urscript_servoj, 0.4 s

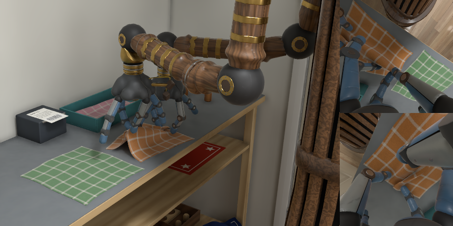R joints -39 9 11 81 0 -91 32, 523 22 23, -4 0 -100, 100 -6 -4, 45, tips 0 -33 179, 146 0 158, 0 33 179, -146 0 157. L joints -32 -6 25 104 2 -101 2, 487 209 79, -4 0 -100, -99 10 4, 0, tips 0 -6 176, 116 0 177, 0 -22 174, -117 0 177. Torso joints 609. Base. Camera -531 1216 700, 61 -70 -37, -75 -67 3
servoj([-0.6889, 0.1543, 0.1950, 1.4110, -0.0075, -1.5920, 0.5517]) # right
rq_move(196) # right
set_thumb([0.000, -0.033, 0.179]) # right
set_index([0.146, 0.000, 0.158]) # right
set_middle([0.000, 0.033, 0.179]) # right
set_ring([-0.146, 0.000, 0.157]) # right
servoj([-0.5501, -0.0983, 0.4288, 1.8206, 0.0414, -1.7661, 0.0327]) # left
rq_move(255) # left
set_thumb([0.000, -0.006, 0.176]) # left
set_index([0.116, 0.000, 0.177]) # left
set_middle([0.000, -0.022, 0.174]) # left
set_ring([-0.117, 0.000, 0.177]) # left
set_torso([0.609])
set_base([0.000, 0.000, 0.0000])

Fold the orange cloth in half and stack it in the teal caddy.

servoj([-0.6889, 0.1558, 0.1942, 1.3997, -0.0077, -1.5820, 0.5524]) # right
rq_move(195) # right
set_index([0.145, 0.000, 0.158]) # right
set_thumb([0.000, -0.031, 0.157]) # left
set_middle([0.000, 0.010, 0.152]) # left
set_base([0.000, 0.000, 0.0003])
